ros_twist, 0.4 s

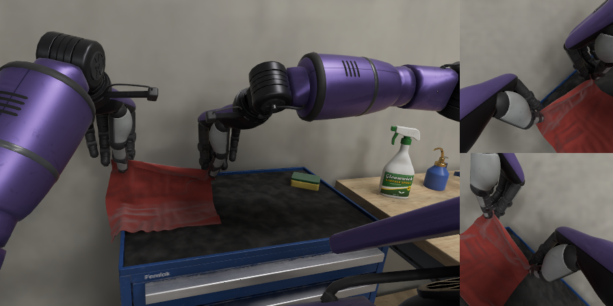R 809 342 105, 22 4 -97, 95 22 22, 0, tips 25 71 218, 38 93 221, 8 85 218, -22 88 213, -48 92 191. L 812 582 138, 19 -4 -98, -97 17 -19, 0, tips 26 -71 218, 38 -92 221, 7 -88 220, -22 -88 213, -48 -91 191. Camera 12 541 431, 90 -29 -32, -29 -96 5

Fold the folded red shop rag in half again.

right_twist: {linear: {x: 0.004, y: 0.000, z: -0.003}, angular: {x: 0.00, y: 0.00, z: 0.00}}
right_gripper: {position: 0.000}
right_thumb: {thumb_x: 0.000, thumb_y: 0.000, thumb_z: 0.000}
right_index: {index_x: 0.000, index_y: 0.000, index_z: 0.000}
right_middle: {middle_x: 0.000, middle_y: 0.000, middle_z: 0.000}
right_ring: {ring_x: 0.000, ring_y: 0.000, ring_z: 0.000}
right_little: {little_x: 0.000, little_y: 0.000, little_z: 0.000}
left_twist: {linear: {x: 0.003, y: 0.000, z: -0.003}, angular: {x: 0.00, y: 0.00, z: 0.00}}
left_gripper: {position: 0.000}
left_thumb: {thumb_x: 0.000, thumb_y: 0.000, thumb_z: 0.000}
left_index: {index_x: 0.000, index_y: 0.000, index_z: 0.000}
left_middle: {middle_x: 0.000, middle_y: 0.000, middle_z: 0.000}
left_ring: {ring_x: 0.000, ring_y: 0.000, ring_z: 0.000}
left_little: {little_x: 0.000, little_y: 0.000, little_z: 0.000}
